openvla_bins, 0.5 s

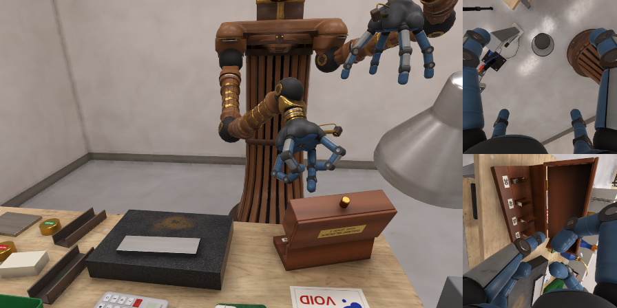R 197 78 681, 11 91 -39, -67 -22 -70, 15, tips 0 0 179, 34 0 132, 0 34 133, -34 0 132. L 436 -228 771, 2 93 38, -99 -3 14, 195, tips 0 110 179, 110 0 179, 0 -110 179, -110 0 179. Camera 484, -3 -93 -37

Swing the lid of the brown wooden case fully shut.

135 105 110 135 58 151 19 128 128 128 128 128 128 128 128 128 128 128 128 128 128 128 128 128 128 255 128 128 128 128 128 128 128 128 128 128 128 128
